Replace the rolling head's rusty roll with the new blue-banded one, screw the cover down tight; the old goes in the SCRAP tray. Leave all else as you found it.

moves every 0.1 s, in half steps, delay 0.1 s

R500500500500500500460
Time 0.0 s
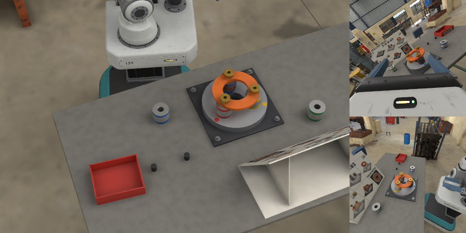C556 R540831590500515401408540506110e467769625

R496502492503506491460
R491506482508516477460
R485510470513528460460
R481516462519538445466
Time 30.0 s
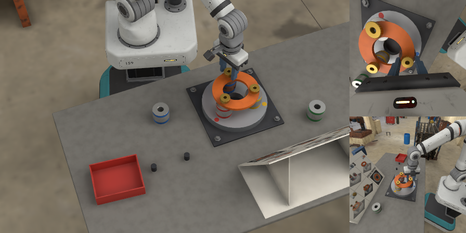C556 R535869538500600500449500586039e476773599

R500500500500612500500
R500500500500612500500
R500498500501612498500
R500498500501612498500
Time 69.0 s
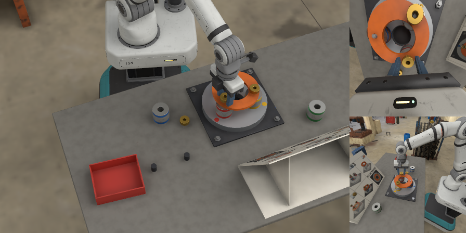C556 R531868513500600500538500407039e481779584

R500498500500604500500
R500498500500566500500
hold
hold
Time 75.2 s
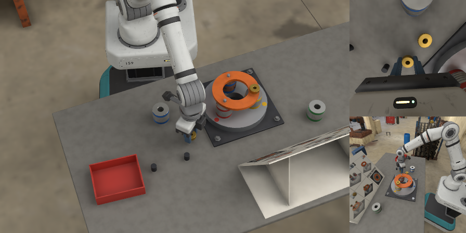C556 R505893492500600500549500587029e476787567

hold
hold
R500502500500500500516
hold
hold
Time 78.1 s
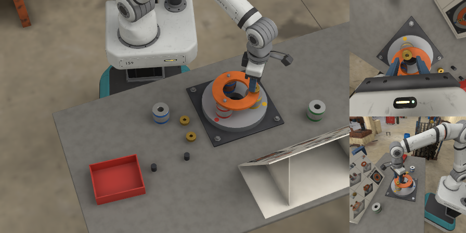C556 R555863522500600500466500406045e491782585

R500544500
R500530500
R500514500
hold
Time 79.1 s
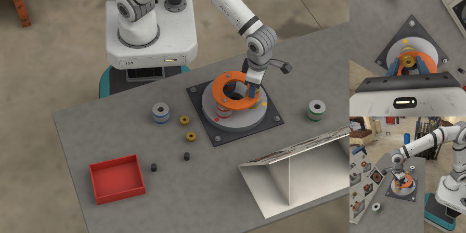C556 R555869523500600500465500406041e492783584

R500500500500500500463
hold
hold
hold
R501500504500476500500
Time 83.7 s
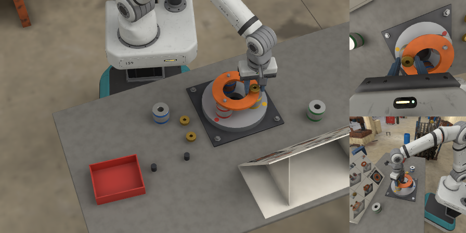C556 R555869522500600500400500506039e492783584

R500500500500614500500
R500498500500614500500
R500500500500612500500
R500500500500612500500
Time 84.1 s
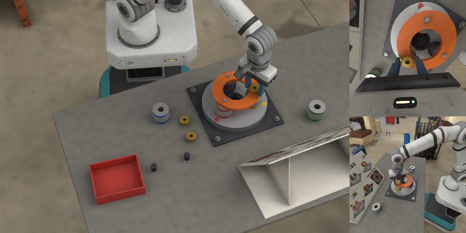C556 R555869522500600500438500579039e492783584

R500500500500612500500
R500498500500612500500
R500500500501612498500
R500500500501612498500
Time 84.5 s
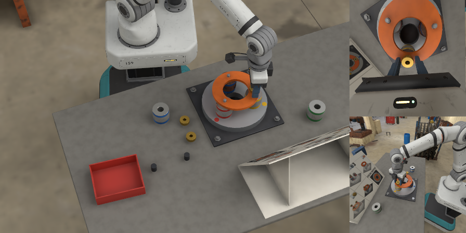C556 R555869522500600500517500599039e492783584

R500500500500612500500
R500498500500612500500
R499500502500612500500
R500500500500614500500
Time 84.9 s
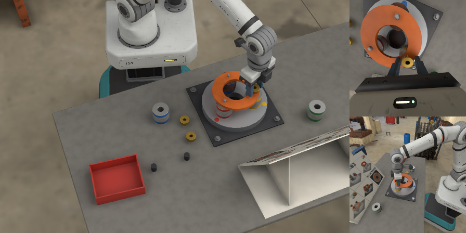C556 R555869522500600500584500554039e492783584

R502500501501614498500
R500500500501612498500
R497498501500612500500
R500500500500612500500
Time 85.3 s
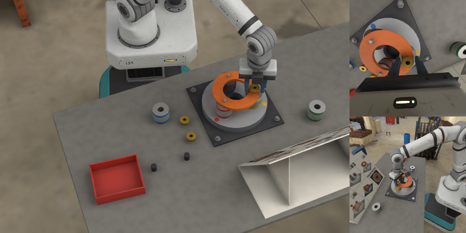C556 R555869522500600500596500473039e492783584

R502500501500612500500
R500500500501612498500
R500498500501612498500
R500498500500612500500
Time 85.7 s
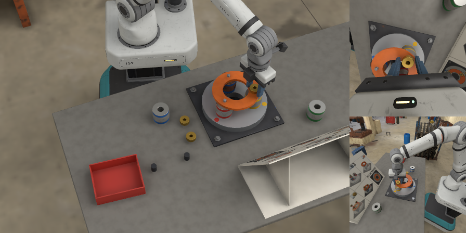C556 R555869522500600500544500410039e492783584

R500500500500588500500
R500500500500544500500
hold
R500500500
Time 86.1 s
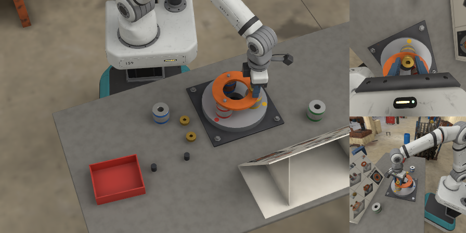C556 R555869522500600500506500400039e492783584

hold
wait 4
R499500502500500500461
hold
R500500500
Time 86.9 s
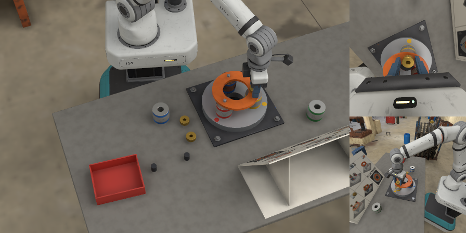C556 R555869522500600500506500400035e492783584

hold
hold
hold
R499500502500474500500
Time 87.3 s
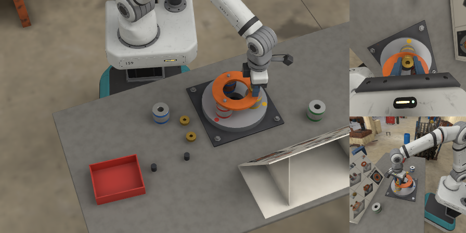C556 R555869522500600500506500400029e492783584

R499500502500430500500
R499500502500400500500
R499500502500388500500
R499500502500386500500
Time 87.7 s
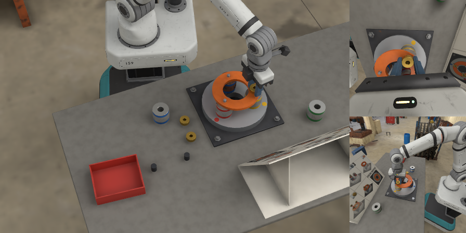C556 R555869522500600500565500424029e492783584

R499500502500386500500
R499500502500386500500
R499500502498388499500
R499500502498388499500
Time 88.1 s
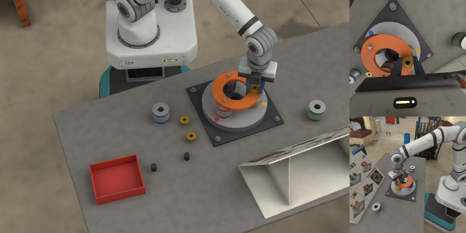C556 R555869522500600500600500507029e492783584

R499500502499386502500
R499500502499386502500
R499500502499388502500
R499500502499388502500
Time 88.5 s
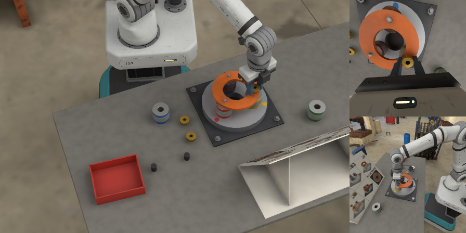C556 R555869522500600500562499579029e492783584

R499500502499386502500
R499500502497386501500
R499500502497386501500
R499500502497388501500
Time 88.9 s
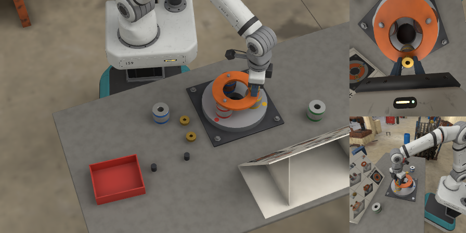C556 R555869522500600500492500600029e492783584

R499500502497388501500
R499500502497386501500
R499500502499386502500
R499500502500386500500
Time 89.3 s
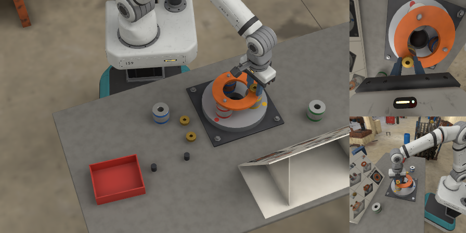C556 R555869522500600500415500553029e492783584

R499500502500388500500
R499500502499388502500
R499500502498386499500
R499500502498412499500
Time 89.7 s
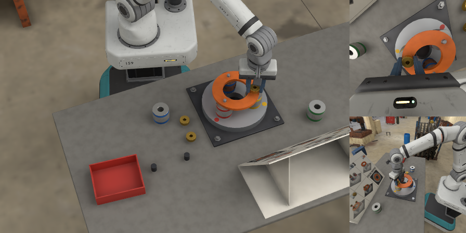C556 R555869522500600500402500482029e492783584

R499500502500456500500
hold
hold
hold
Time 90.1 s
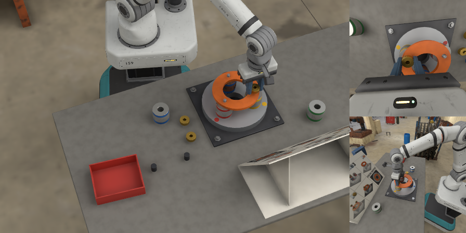C556 R555869522500600500407500464029e492783584

R499500502500500500515
R499500502500500500510
hold
hold
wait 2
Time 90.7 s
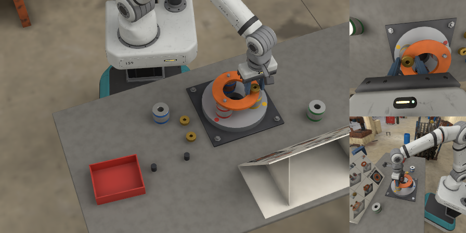C556 R555869522500600500407500463039e492783584

R500498500500526500500
R500500500500570500500
R500500500500600500500
R500500500500610500500
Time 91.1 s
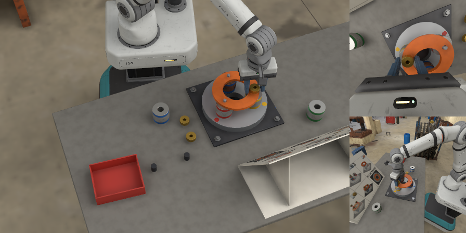C556 R555869522500600500401500517039e492783584

R500500500500612500500
R500500500500614500500
R500500500500614500500
R500498500500612500500
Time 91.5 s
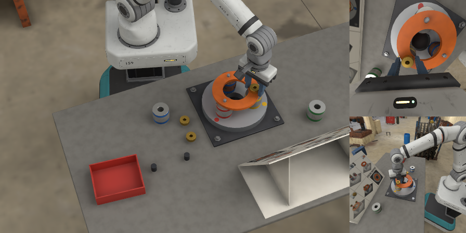C556 R555869522500600500438500579039e492783584

R500498500501612498500
R500500500501612498500
R500500500500612500500
R500500500500612500500
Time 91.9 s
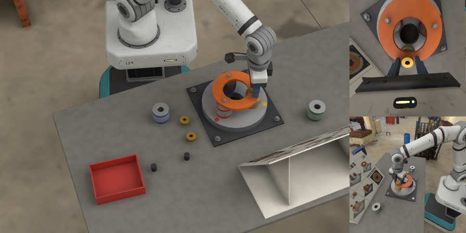C556 R555869522500600500527500596039e492783584

R499500502500612500500
R499500502501612498500
R500500500501612498500
R500498500500614500500
